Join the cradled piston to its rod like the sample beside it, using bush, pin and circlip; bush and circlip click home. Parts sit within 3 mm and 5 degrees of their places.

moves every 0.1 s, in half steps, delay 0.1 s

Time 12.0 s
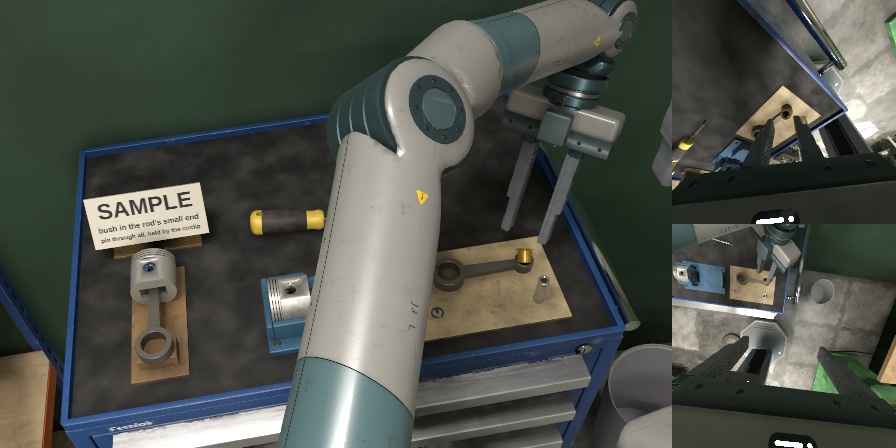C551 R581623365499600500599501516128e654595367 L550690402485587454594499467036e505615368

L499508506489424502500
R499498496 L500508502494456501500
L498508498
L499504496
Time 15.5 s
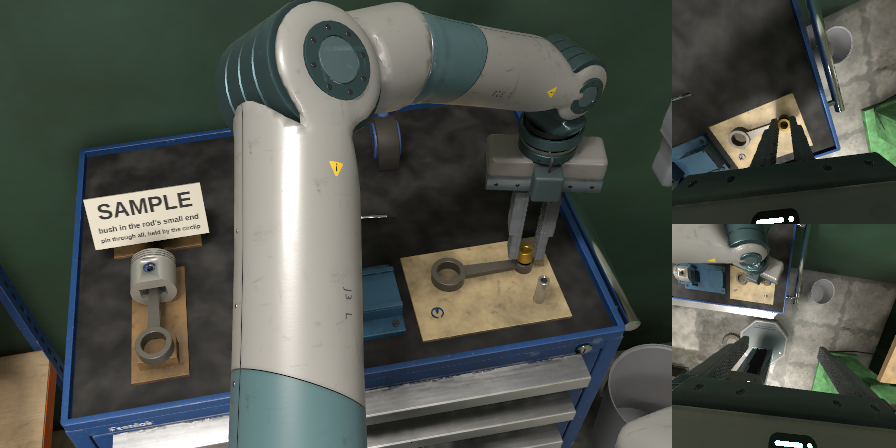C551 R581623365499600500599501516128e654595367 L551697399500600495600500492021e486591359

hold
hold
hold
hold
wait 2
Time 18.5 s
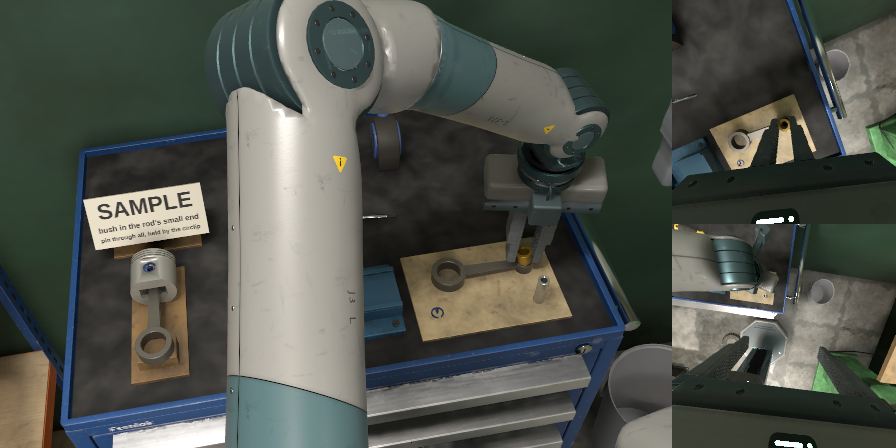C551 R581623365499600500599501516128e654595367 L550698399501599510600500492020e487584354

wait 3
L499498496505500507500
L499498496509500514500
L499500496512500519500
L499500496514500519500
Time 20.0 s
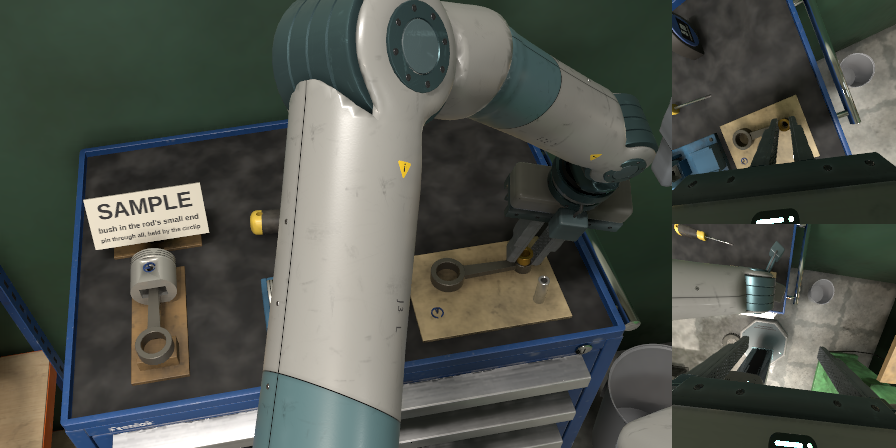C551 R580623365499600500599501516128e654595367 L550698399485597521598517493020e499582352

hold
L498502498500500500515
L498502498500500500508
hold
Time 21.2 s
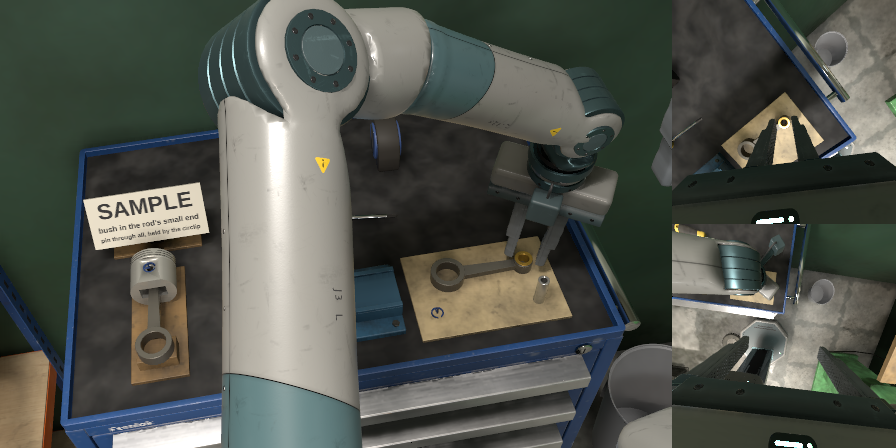C551 R580623365499600500599501516128e654595367 L551696398501600508586503449028e479593359

L499496496491622504500
L499498496495610505500
L497498495497586505500
L496500497499558504500
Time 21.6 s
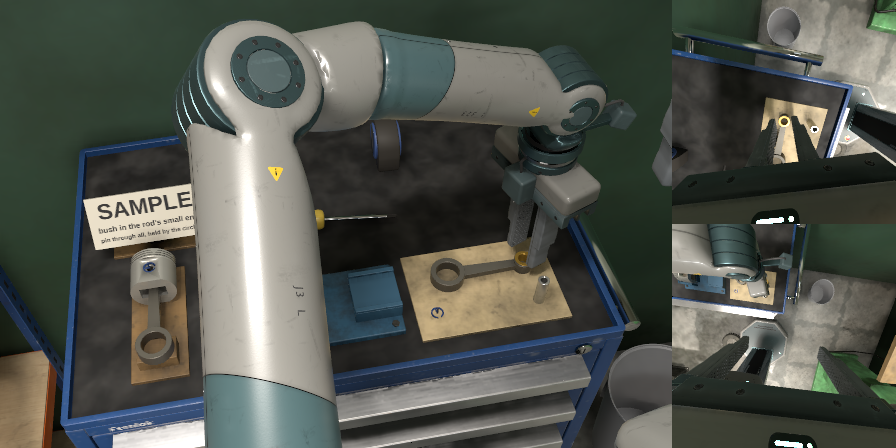C551 R581623365499600500599501516128e654595367 L551696398501600501535500406028e475602363

L496498497
hold
hold
hold
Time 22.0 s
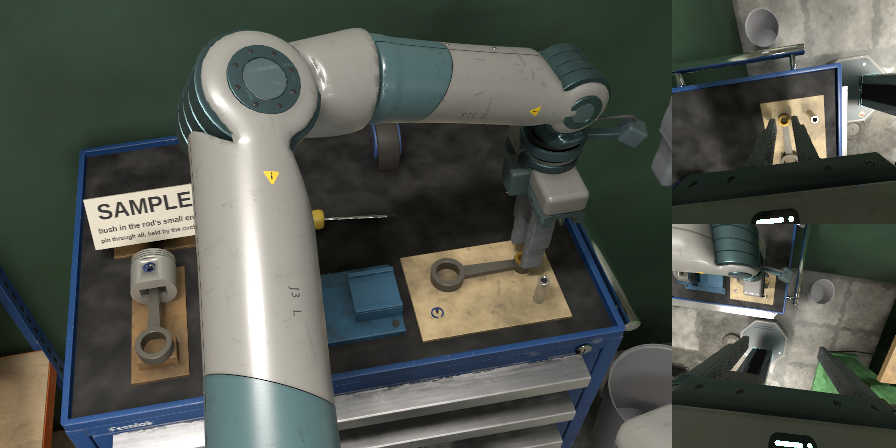C551 R581623365499600500599501516128e654595367 L551696398500600500517500401028e475603364

L498498498500500500500
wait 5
L498500498500500500472
hold
hold
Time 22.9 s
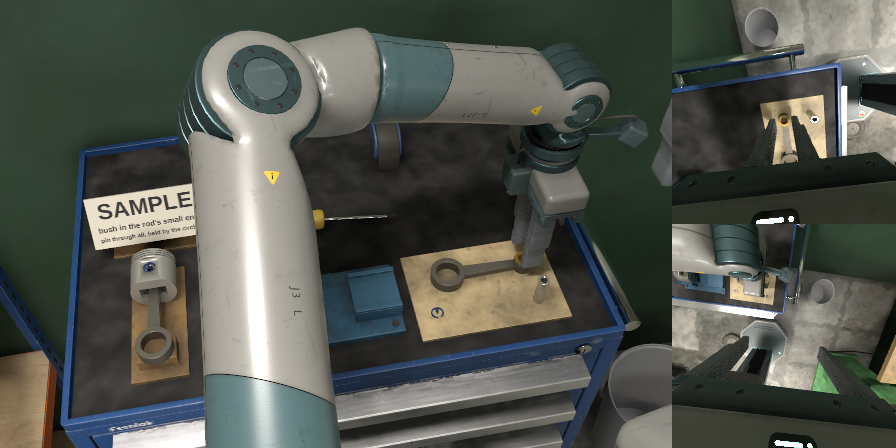C551 R581623365499600500599501516128e654595367 L551696398500600500517500401008e475603364

hold
L497502495
L497510495
L497516495
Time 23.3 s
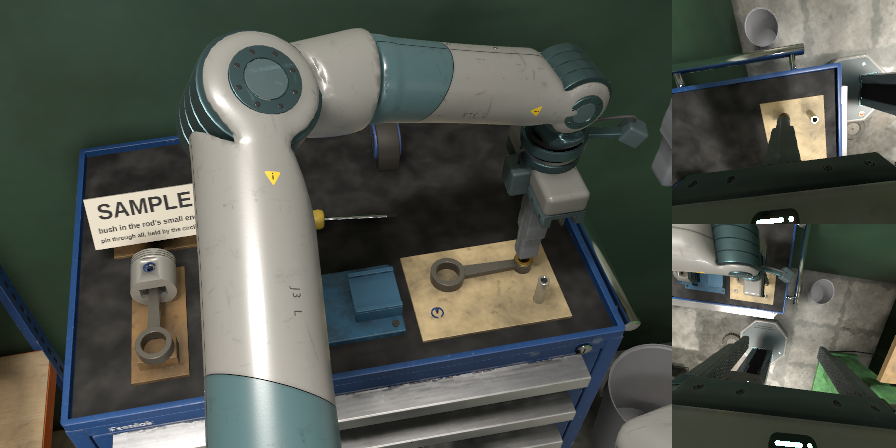C551 R581623365499600500599501516128e654595367 L551696398500600500517500401000e475603364

L498520498
L498520498
L498518498e509514506
L498512498e509510504
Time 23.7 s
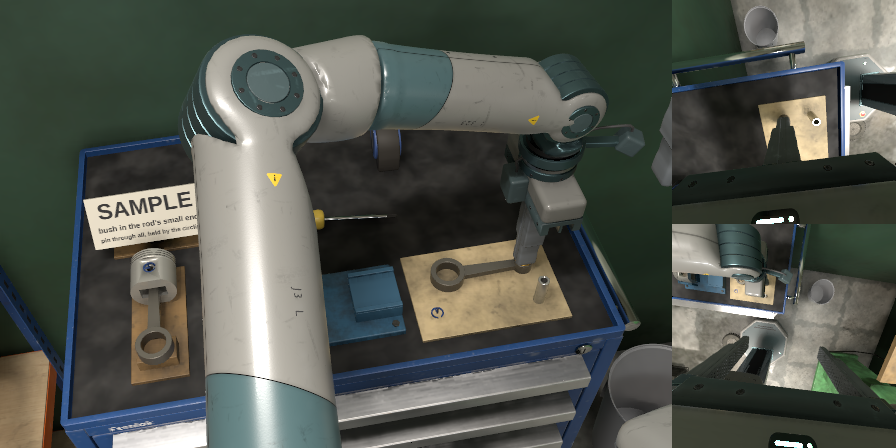C551 R581623365499600500599501516128e654595367 L550699398500600500517500401000e475604365

L498512498
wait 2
L498506498
L495500497
L477488493
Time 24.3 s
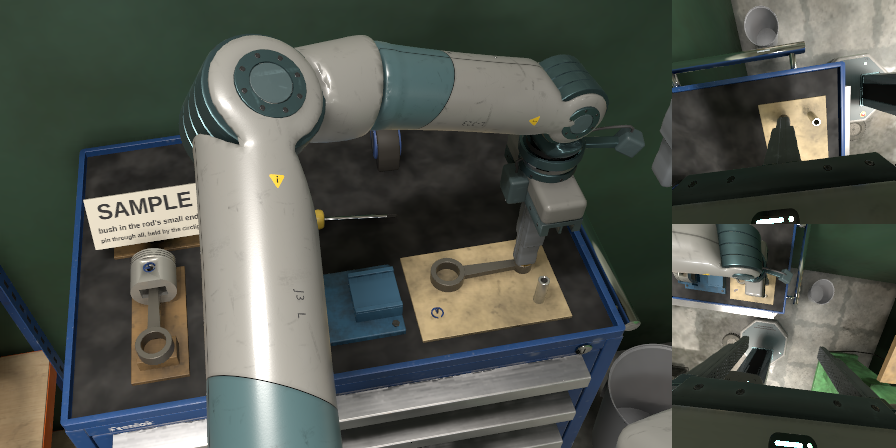C551 R581623365499600500599501516128e654595367 L550699398500600500517500401000e476604364

L455480490
L432478486
L422484483
L433494486
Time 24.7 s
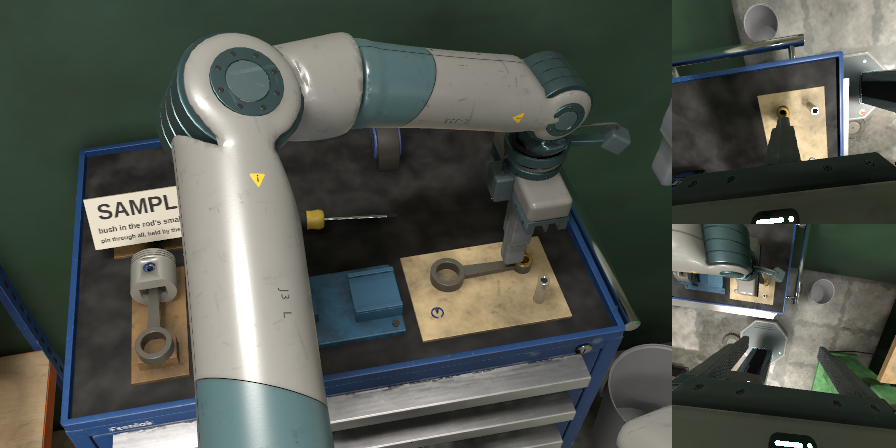C551 R581623365499600500599501516128e654595367 L543696396500600500517500401000e467602362

L455498490
hold
hold
hold
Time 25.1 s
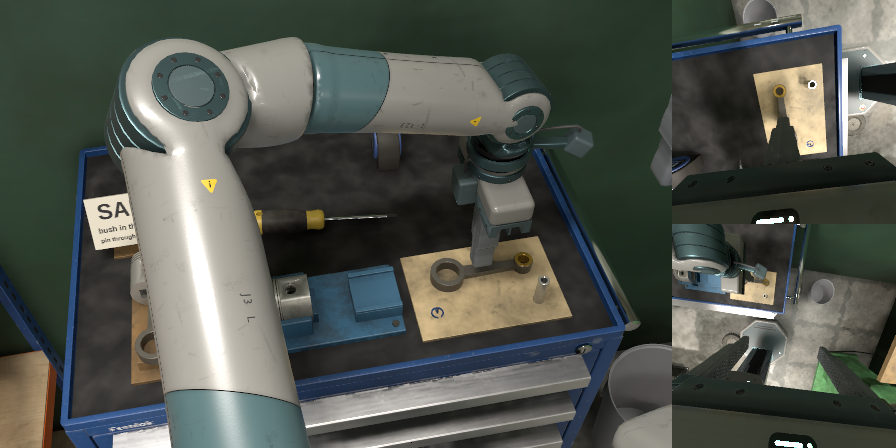C551 R580623365499600500599501516128e654595367 L536696395500600500516500401000e462601360

hold
hold
L496504497500500500528
L497512495
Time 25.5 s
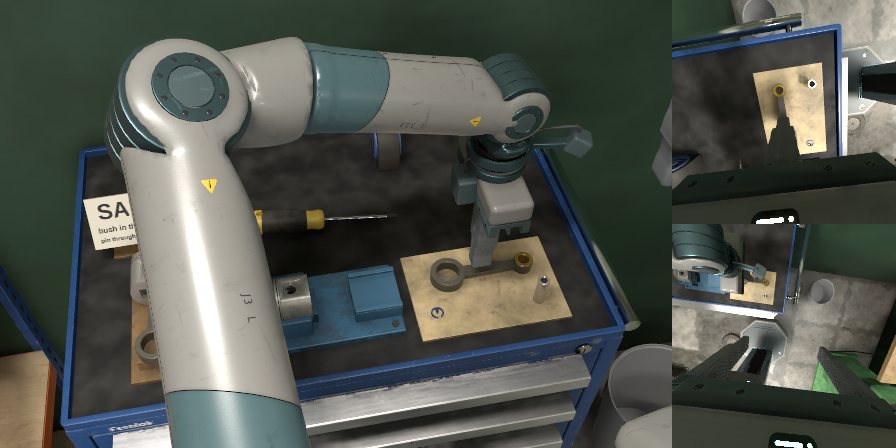C551 R581623365499600500599501516128e654595367 L536696395500600500517500401018e462602360

L497524495
L497532495
L496530497e508518510
L496522497
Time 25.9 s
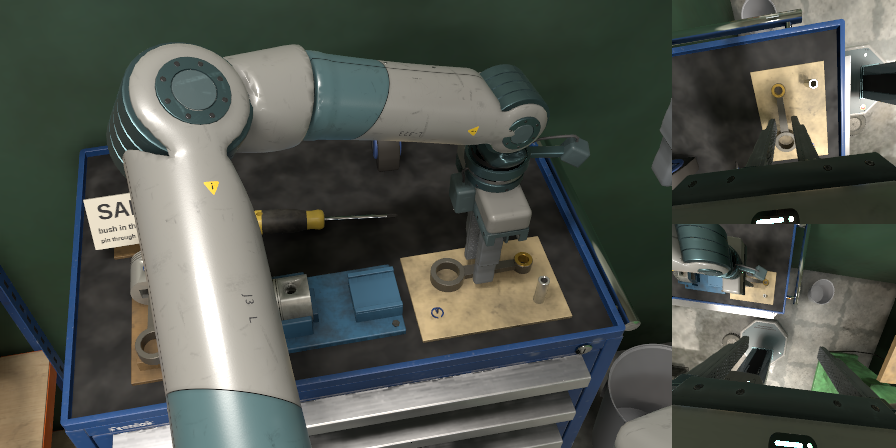C551 R581623365499600500599501516128e654595367 L535701395500600500517500401028e462604361

L498510498
hold
hold
L498500498
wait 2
L498498498500500500472
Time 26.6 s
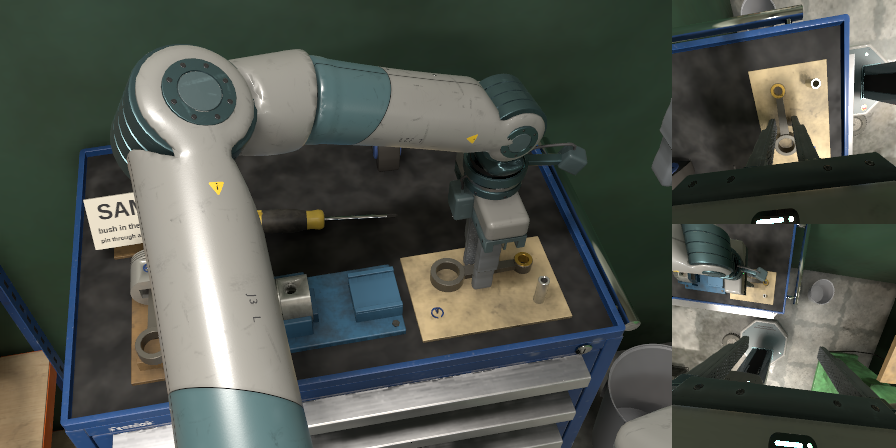C551 R581623365499600500599501516128e654595367 L535702395500600500517500401028e462604362

hold
hold
hold
L498496498
L498490498
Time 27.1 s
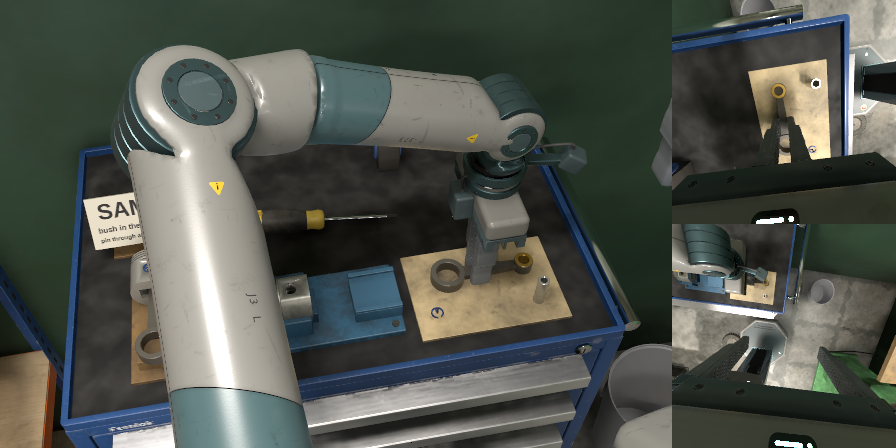C551 R581623365499600500599501516128e654595367 L535702395500600500517500401015e462604362

L498472498
L498446498
L493432494500484498500
L483432492500458500500
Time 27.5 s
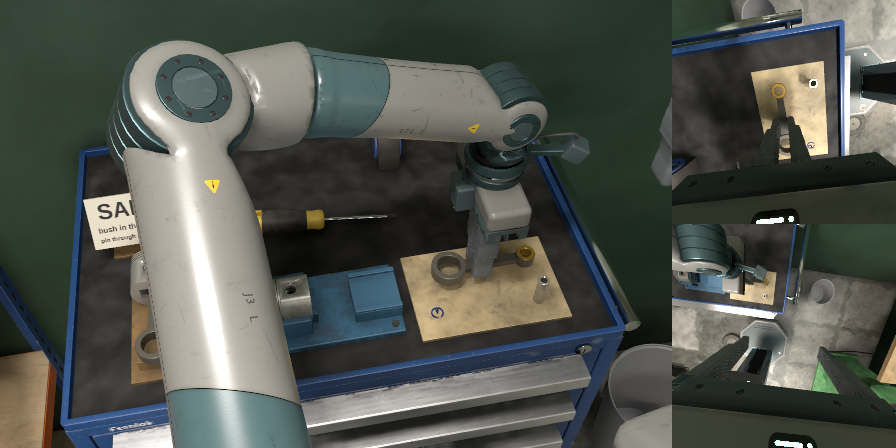C551 R581623365499600500599501516128e654595367 L535696395500600500518500402015e461601360

L470448489500424500500e489454473
L460470485500394500500e492452472
L454486484500376500500e490452469
L451494481500366500500e492454470
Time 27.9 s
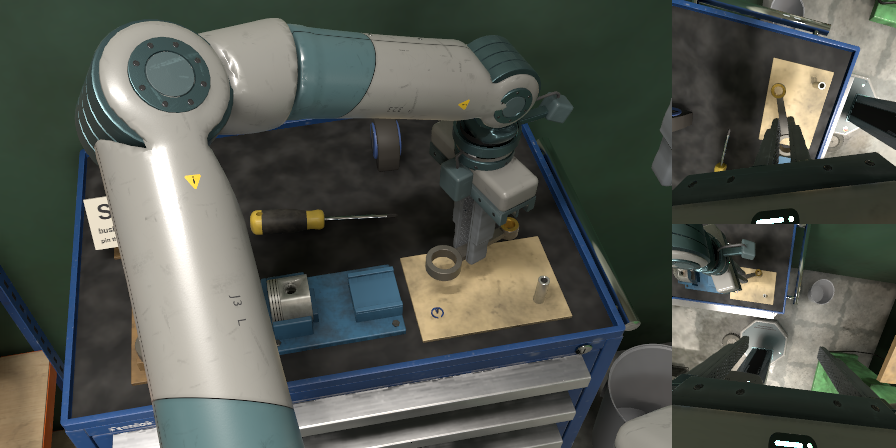C551 R581623365499600500599501516128e654595367 L530689393500600500566500425015e459592354

L448496483500362500500e496454469
L448498483500362500500e501452467
L448498483500362500500e507452467
L448498483498362500500e511452466
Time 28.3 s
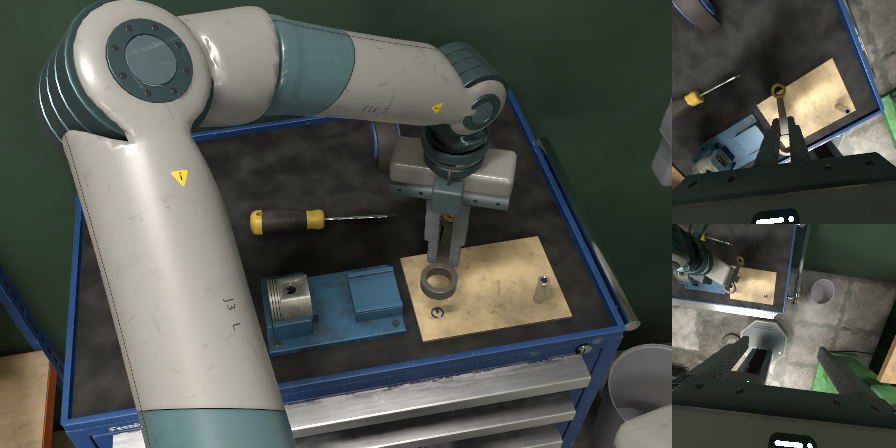C551 R581623365499600500599501516128e654595367 L521689391500600500600500497015e457582347

L448498483498360500500
L448498483498360500500
L448498483500362502500
L449498481500362502500
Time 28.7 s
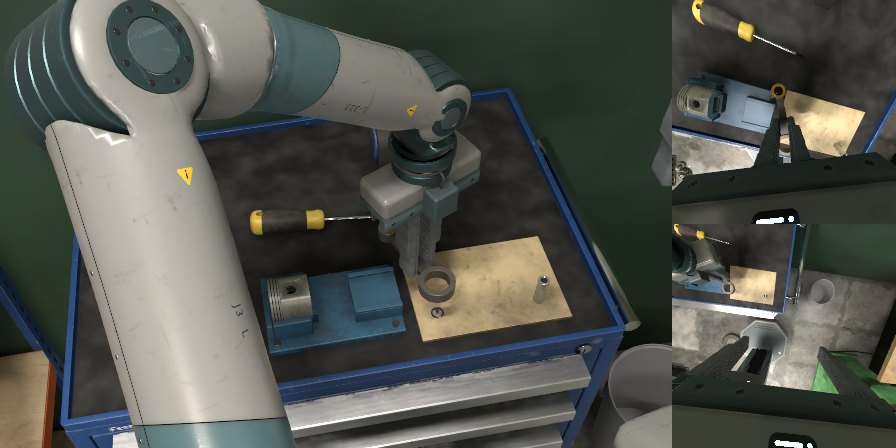C551 R581623365499600500599501516128e654595367 L513689389501600500570500571015e460573340

L450498483500366502500e524466474
L454500484500374500500e493490486
L462508488500396500500e471512502
L471520490500426500500e466528515
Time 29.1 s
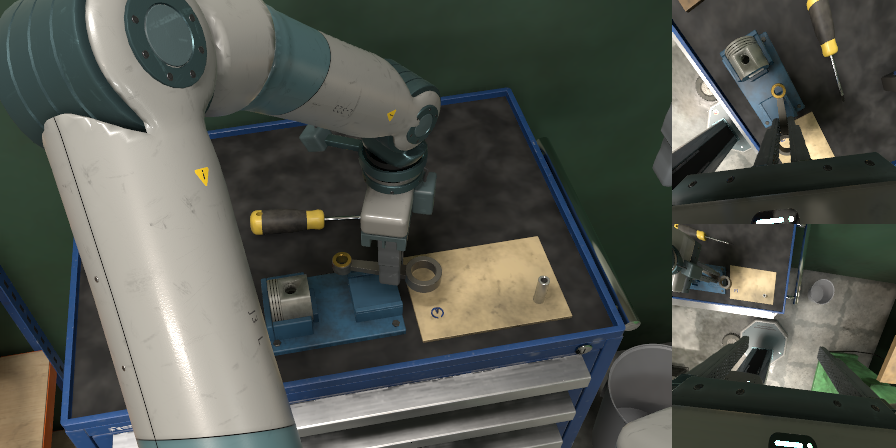C551 R581623365499600500599501516128e654595367 L506690386500600500504500600015e460569335

L481528492498456500500e475532523
L491524494500478500500e481532525
L497516495
hold
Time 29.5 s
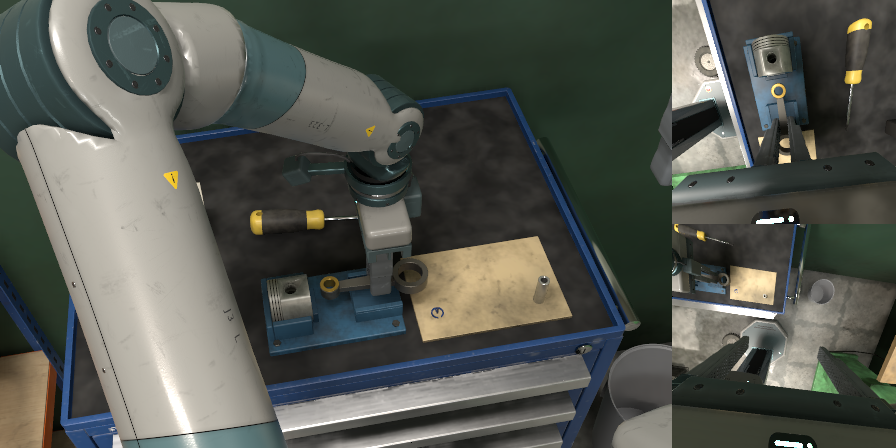C551 R580623365499600500599501516128e654595367 L503694386500600500484500599015e456572338

hold
hold
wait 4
L496500497
L493504496
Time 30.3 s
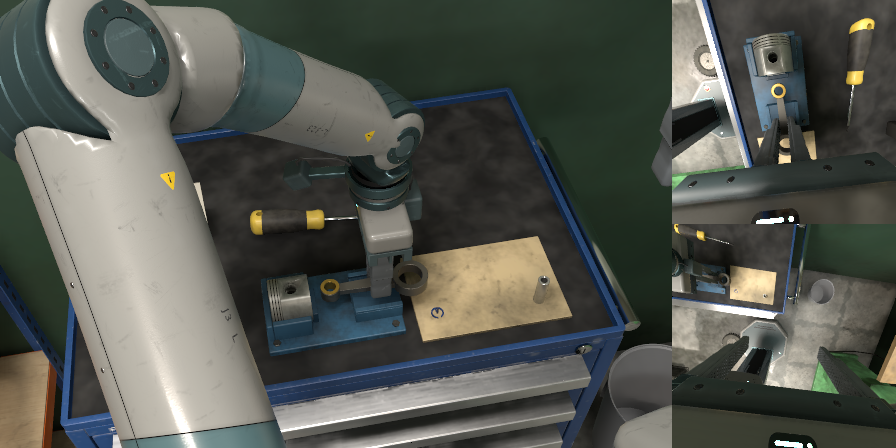C551 R581623365499600500599501516128e654595367 L503694386500600500484500599015e456573338

L487508495
L480510496500498500500
L478506495e480518508
L479502493e474520507
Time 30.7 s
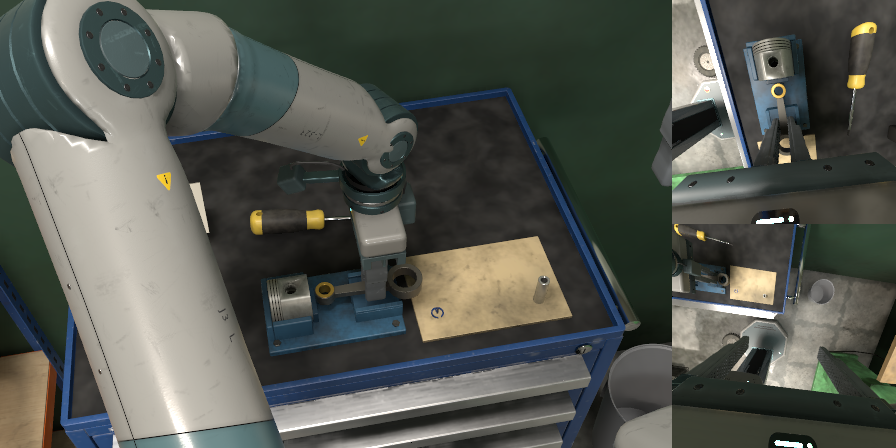C551 R581623365499600500599501516128e654595367 L501696385500600500483500599015e454574338

L483500494e470522508
L485498495e476522509
hold
hold
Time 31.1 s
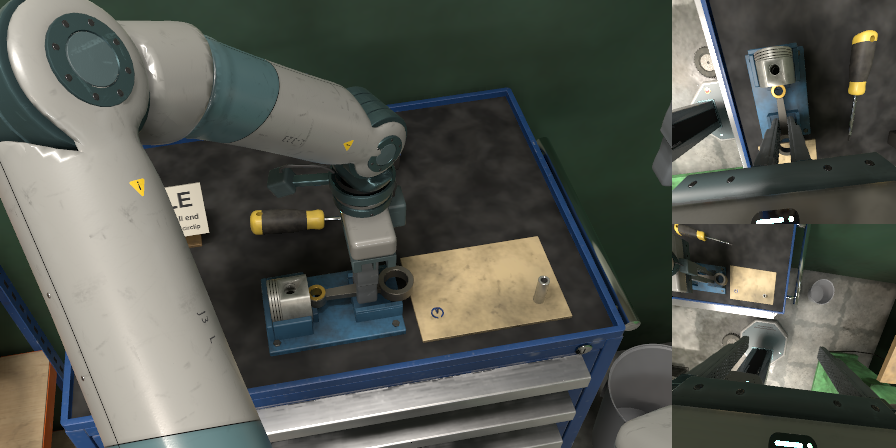C551 R581623365499600500599501516128e654595367 L498696385500600500483500599015e449576338

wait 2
L496498497
L491498496
L479498493e479516502
L471498492e467520499
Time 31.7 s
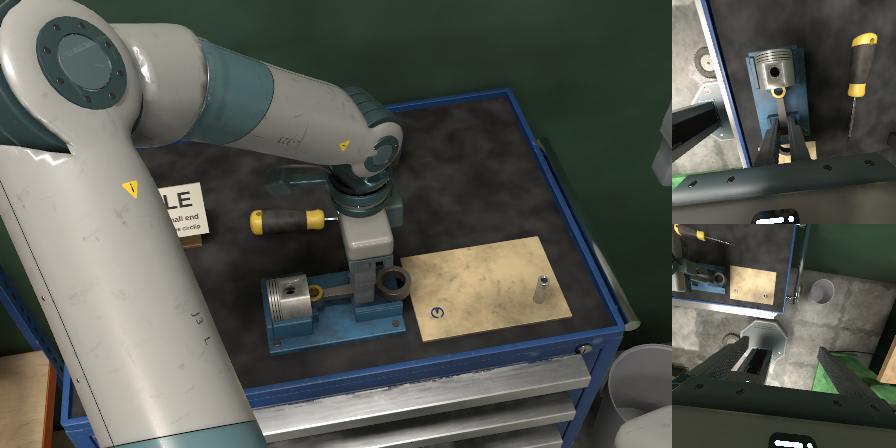C551 R581623365499600500599501516128e654595367 L498696385500600500483500599015e447576337

L467498491e460526498
L469498491e461526500
L477500493e467526503
L485498495e474524505
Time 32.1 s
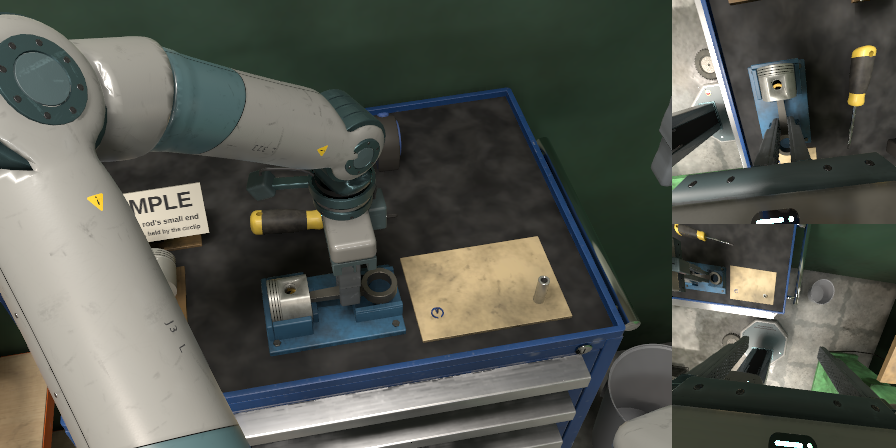C551 R580623365499600500599501516128e654595367 L493696384500600500483500599015e440579336

Le484520507
hold
hold
hold
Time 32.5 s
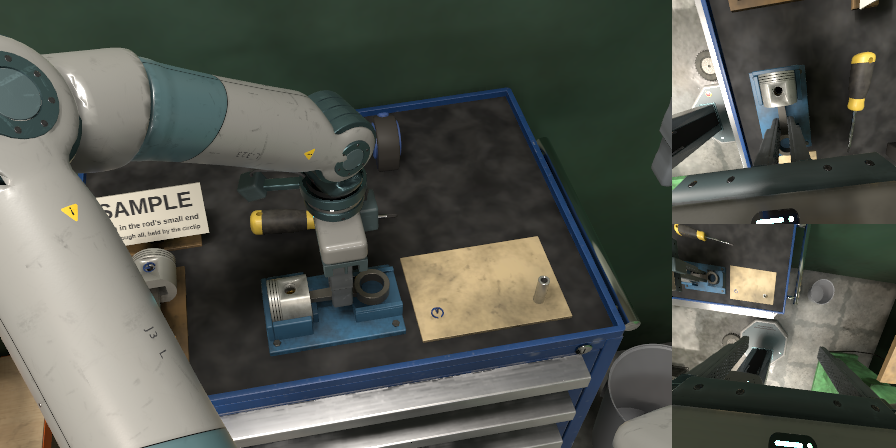C551 R581623365499600500599501516128e654595367 L491696384500600500483500599015e438581335

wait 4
L496500497500500498515
hold
hold
L498500498500500500500
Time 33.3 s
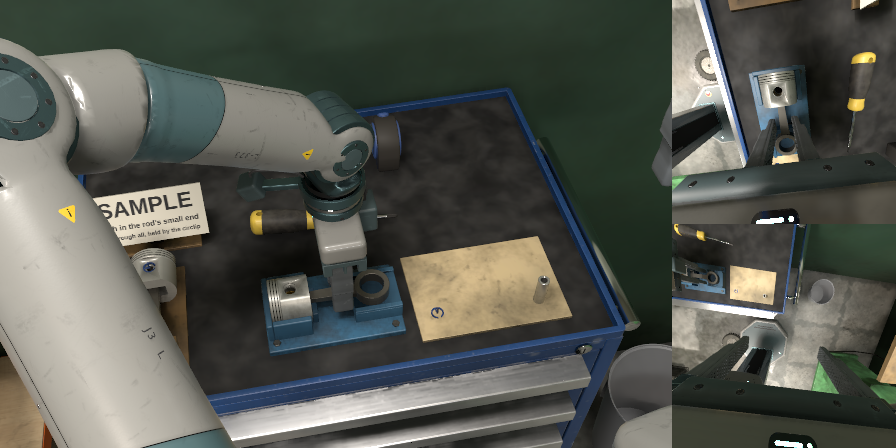C551 R581623365499600500599501516128e654595367 L491696384500600500483500599030e437581335

L498496498
L498488498
L509472498500502500500
L525450497500504500500
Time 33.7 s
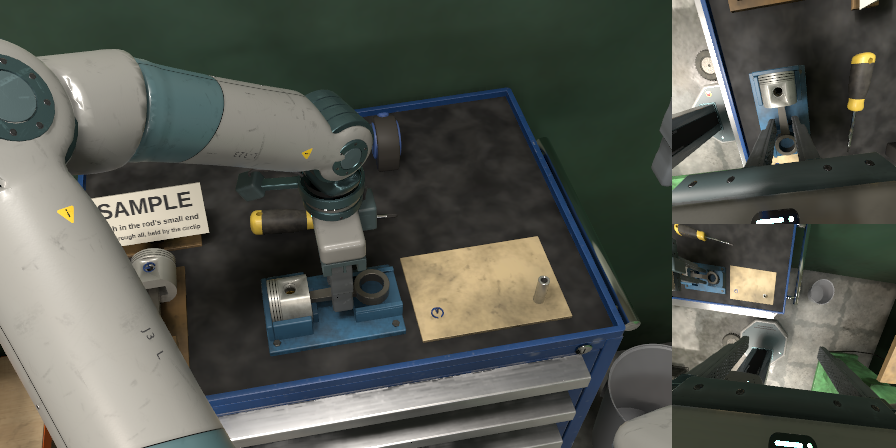C551 R581623365499600500599501516128e654595367 L491695384500600500483500599030e437581335

L562448497500508500500
L611462499500514500500
L649484499500518500500
L672498499500520500500
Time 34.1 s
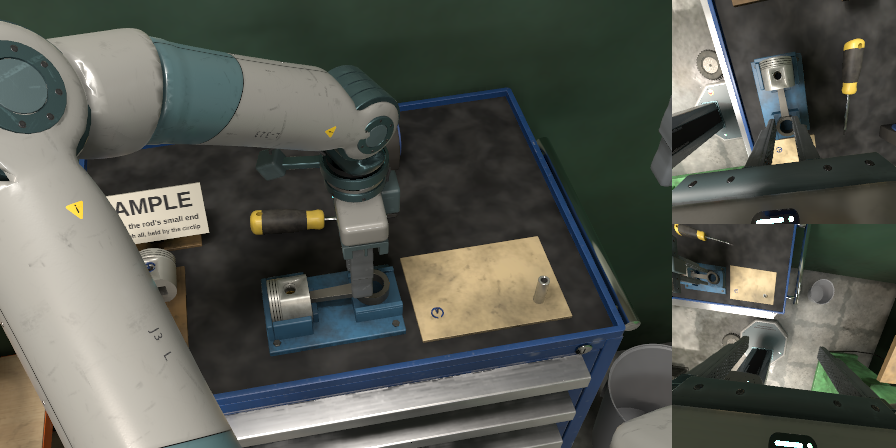C551 R580623365500600500599500516128e654595367 L503688384500600500488500599030e448577338

L678500501500522500500
L680500499500522498500
L670500499500520498500
L656502498500518498500
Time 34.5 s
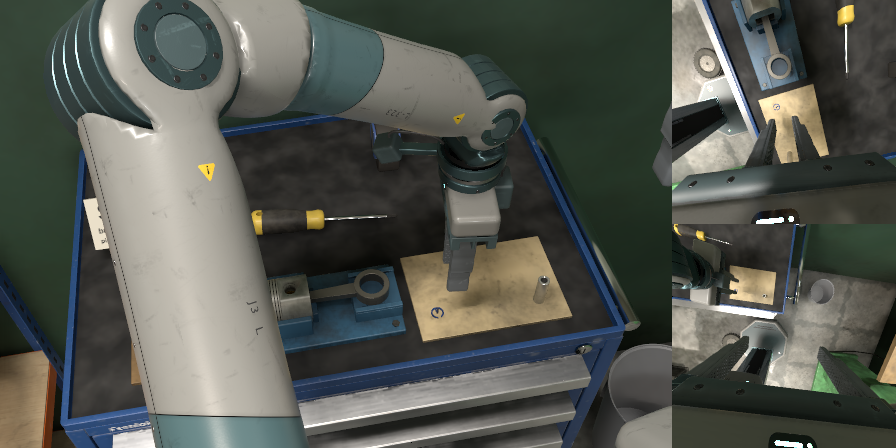C551 R581623365499600500599501516128e654595367 L534688384499600500501500600030e472578348

L619504499500514498500
L574508497500510498500
L533508499
hold
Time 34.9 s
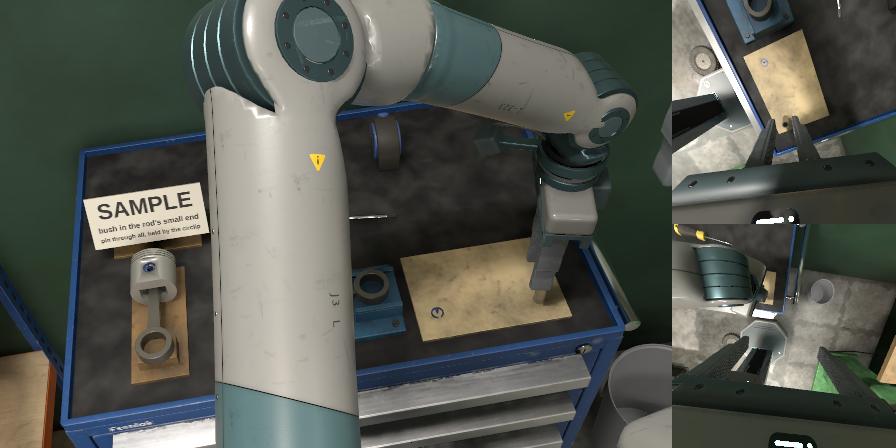C551 R581623365499600500599501516128e654595367 L553689384499600499509501600030e485580351

L500502498
hold
hold
hold
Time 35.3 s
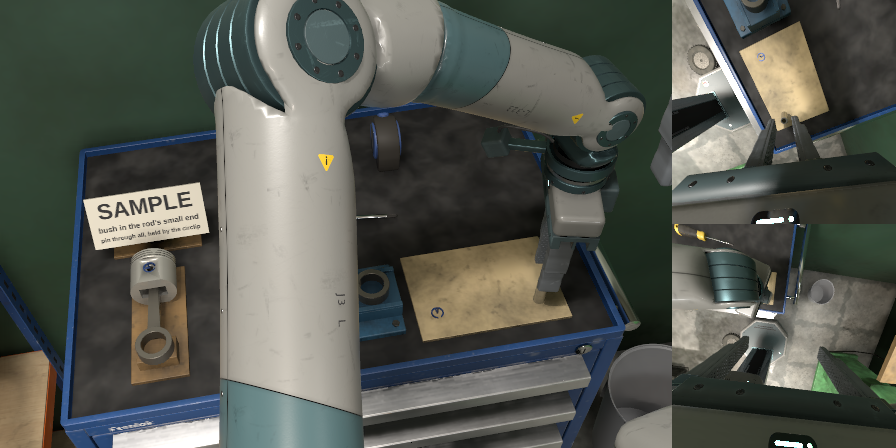C551 R580623365499600500599501516128e654595367 L554690385500600499509501600030e486581352

hold
hold
L496508497
L498518498
L498526498
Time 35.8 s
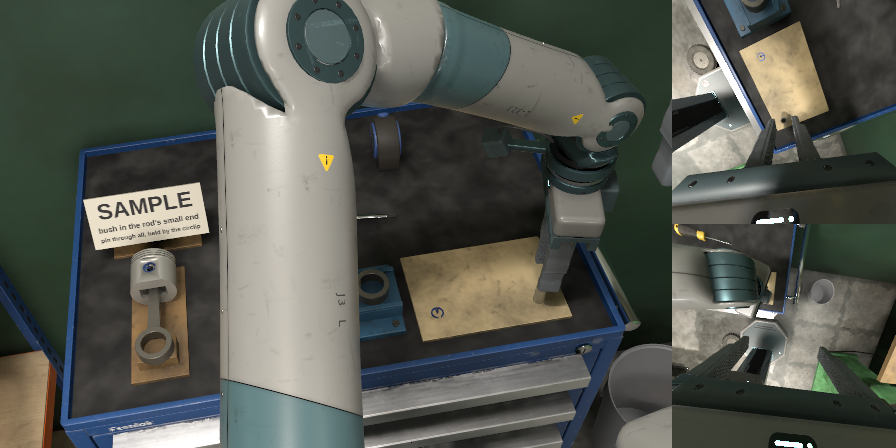C551 R581623365499600500599501516128e654595367 L554690385500600500509500600030e486581352

L498524498
L498516498502500498500
hold
hold
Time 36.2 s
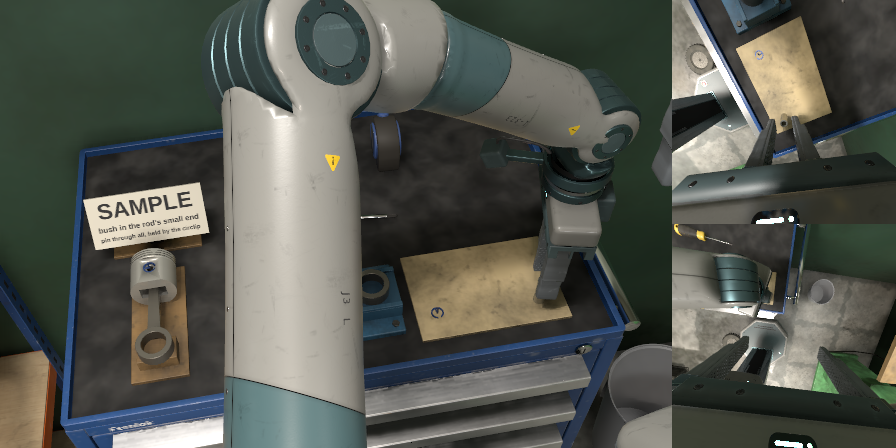C551 R581623365499600500599501516128e654595367 L554694385500600500509500600030e486582353

hold
L498498498500500500470
hold
hold
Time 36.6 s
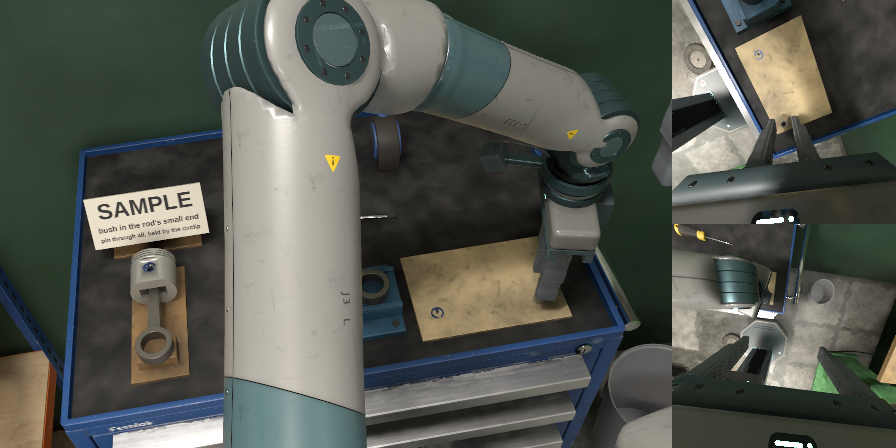C551 R581623365499600500599501516128e654595367 L554694385500600500509500600013e486582353

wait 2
L498494498
L498484498
L496458497
L488434498
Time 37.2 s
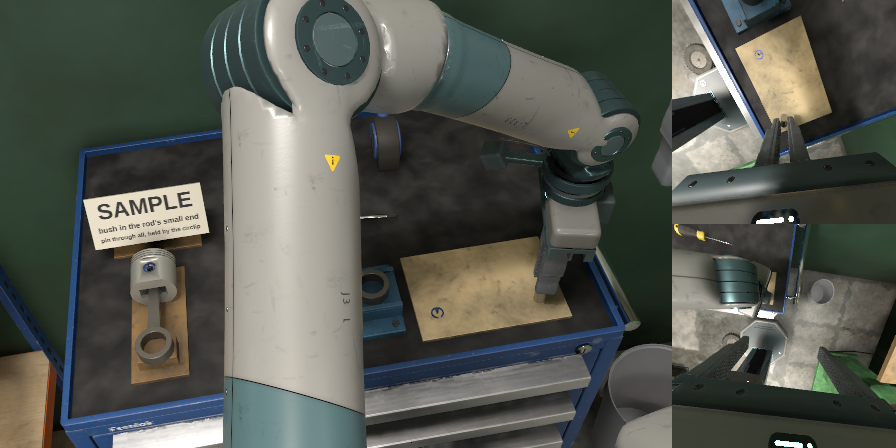C551 R581623365499600500599501516128e654595367 L554693385500600500509500600013e486581352

L454422494500496500500
L416426492500492500500
L371446491500486500500
L344466492498484500500
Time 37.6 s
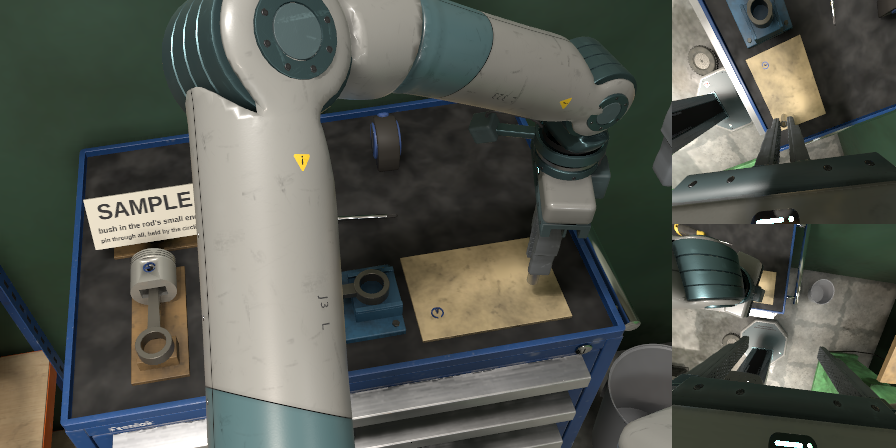C551 R581623365499600500599501516128e654595367 L546681384500600501506499600013e474575346

L330482491498482500500
L328486490500482502500
L328488490500482502500
L329488488500482502500
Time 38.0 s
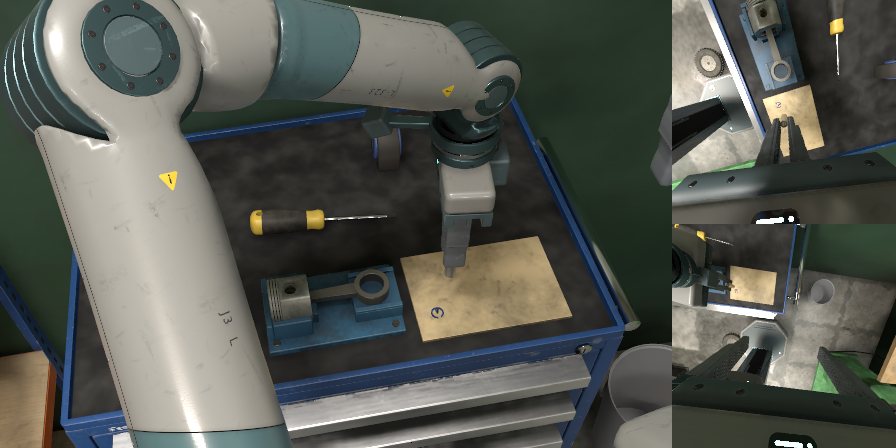C551 R580623365499600500599501516128e654595367 L517677383501600500496500600013e450573336

L333488489500482502500
L343490489500484502500
L371500491500488502500e415530458
L403510494500492502500e429542479
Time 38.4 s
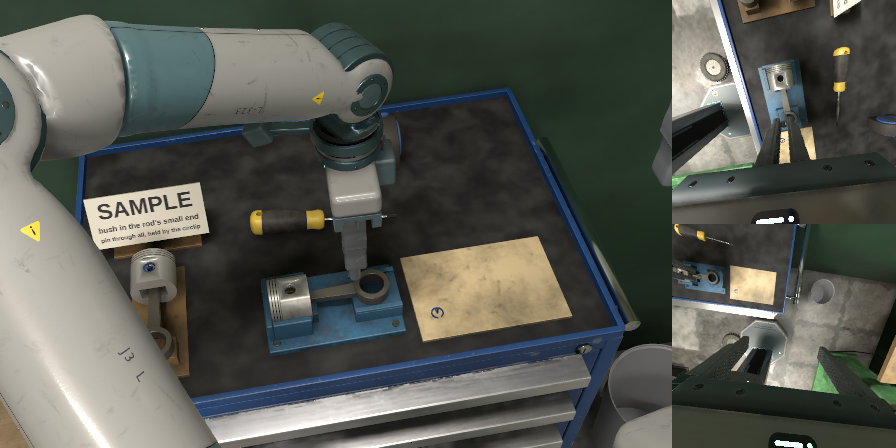C551 R580623365499600500599501516128e654595367 L490675382501600500486500599013e430577324

L440514495e456538497
L468512497
L486508497
hold
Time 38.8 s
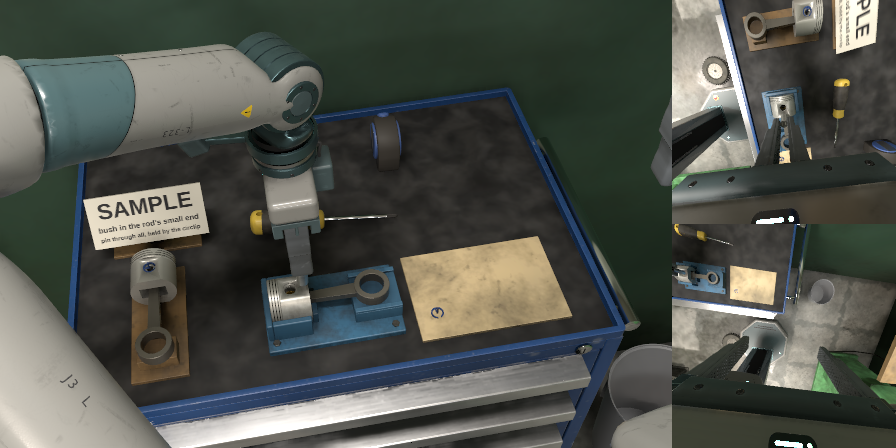C551 R580623365499600500599501516128e654595367 L480677382501600500484500599013e424581322

L496500497
hold
hold
hold
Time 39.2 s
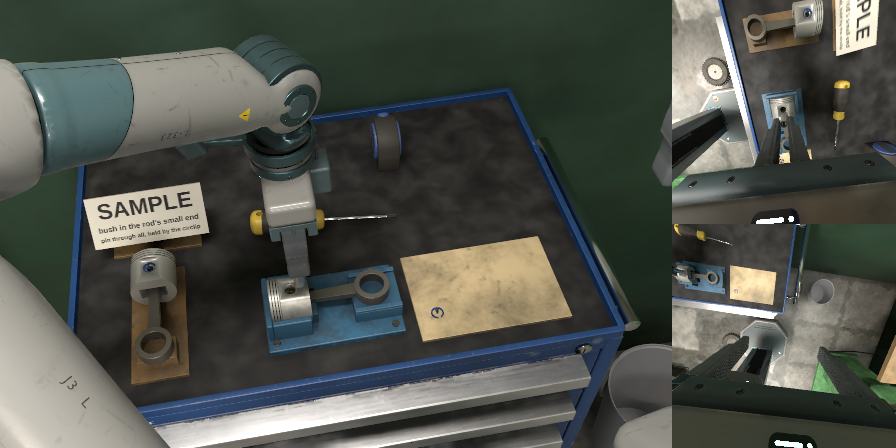C551 R581623365499600500599501516128e654595367 L480678382500600500484500599013e423581322

hold
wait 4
L491500496e494512509
L485502495e484520507
L481508492500498500500e478530508
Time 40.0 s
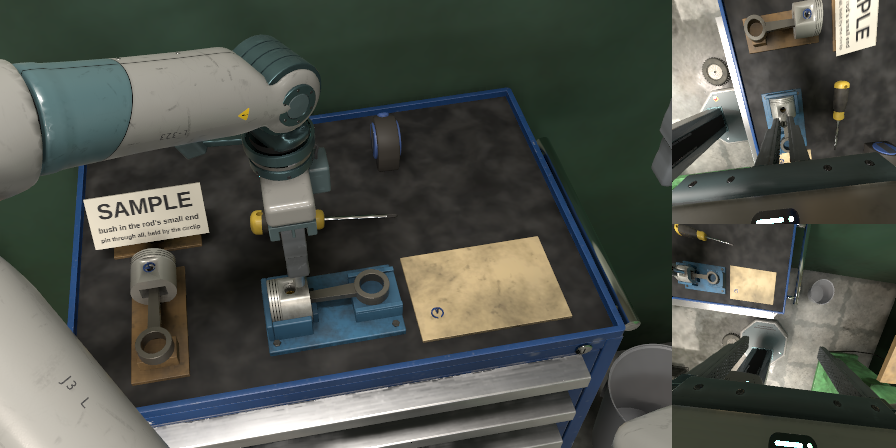C551 R581623365499600500599501516128e654595367 L479678382500600500484500599013e422582322

L483514494e481532510
L487518495
L493514496
L496510497
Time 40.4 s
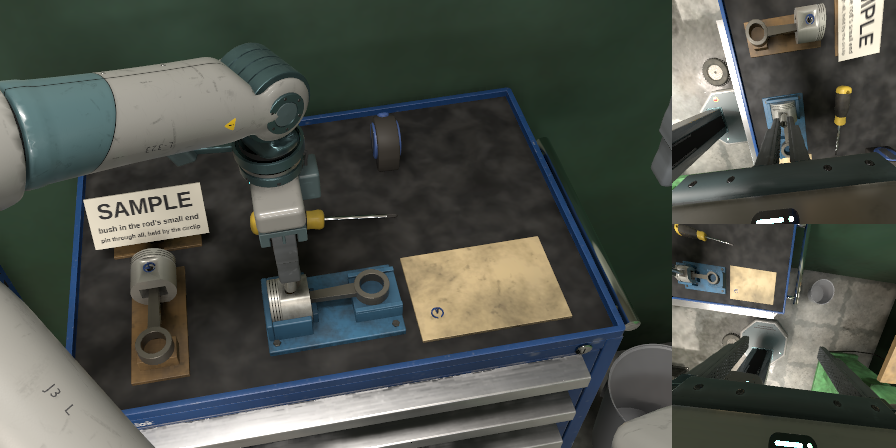C551 R580623365499600500599501516128e654595367 L477680381500600500483500599013e419586322

hold
hold
hold
L498504498
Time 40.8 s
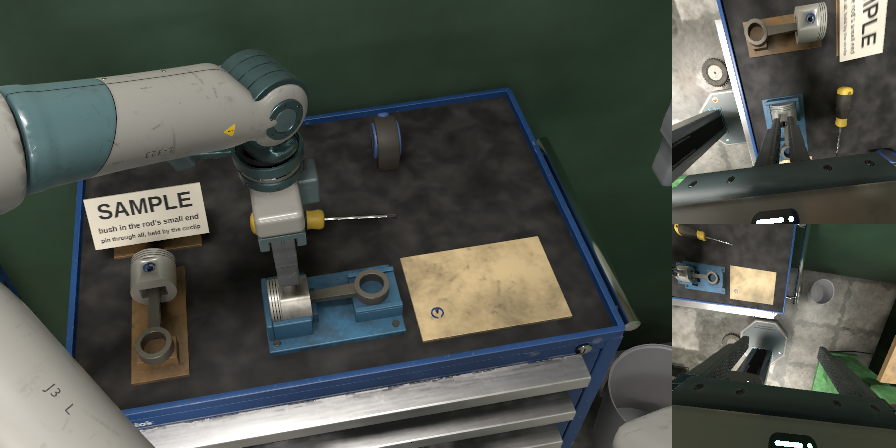C551 R581623365499600500599501516128e654595367 L477681381500600500483500599013e419586323

L498508498
L498516498
L499522496
L499528496
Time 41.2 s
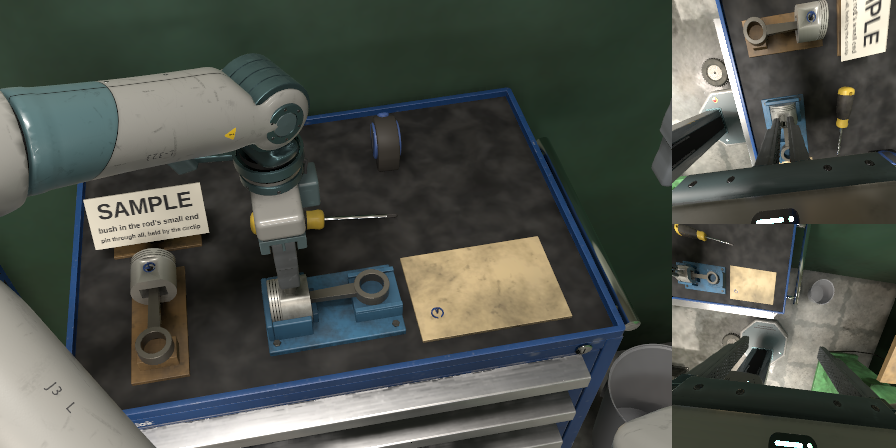C551 R581623365499600500599501516128e654595367 L477683381500600500483500599013e419587323

L498528498
L498524498
L498518498
L498510498
